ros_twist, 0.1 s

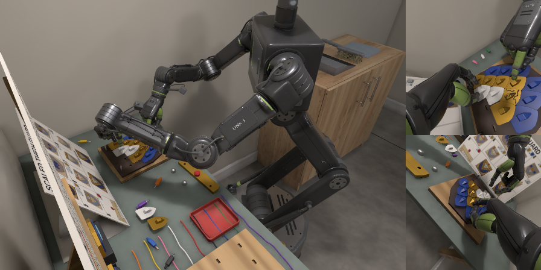R 483 -1 36, 2 3 -100, 58 81 4, 0, tips 33 78 94, 29 110 122, 5 40 64, -10 37 59, -22 38 55. L 600 119 81, -7 -11 -99, -59 81 -5, 18, tips 15 -30 124, 24 -63 125, 6 -63 125, -10 -40 66, -21 -39 59. Base. Camera 293 935 753, 0 -78 -63, -100 2 -2

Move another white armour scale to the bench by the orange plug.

right_twist: {linear: {x: 0.000, y: 0.000, z: 0.000}, angular: {x: 0.00, y: 0.00, z: 0.00}}
right_gripper: {position: 0.000}
right_thumb: {thumb_x: 0.000, thumb_y: 0.000, thumb_z: 0.000}
right_index: {index_x: -0.002, index_y: 0.009, index_z: -0.004}
right_middle: {middle_x: 0.000, middle_y: 0.000, middle_z: 0.000}
right_ring: {ring_x: 0.000, ring_y: 0.000, ring_z: 0.000}
right_little: {little_x: 0.000, little_y: 0.000, little_z: 0.000}
left_twist: {linear: {x: 0.004, y: -0.015, z: -0.048}, angular: {x: 0.00, y: 0.00, z: 0.00}}
left_gripper: {position: 0.018}
left_thumb: {thumb_x: 0.000, thumb_y: 0.000, thumb_z: 0.000}
left_index: {index_x: 0.000, index_y: 0.000, index_z: 0.000}
left_middle: {middle_x: 0.000, middle_y: 0.000, middle_z: 0.000}
left_ring: {ring_x: 0.000, ring_y: 0.000, ring_z: 0.000}
left_little: {little_x: 0.000, little_y: 0.000, little_z: 0.000}
cmd_vel: {linear: {x: 0.000, y: 0.000}, angular: {z: 0.00}}
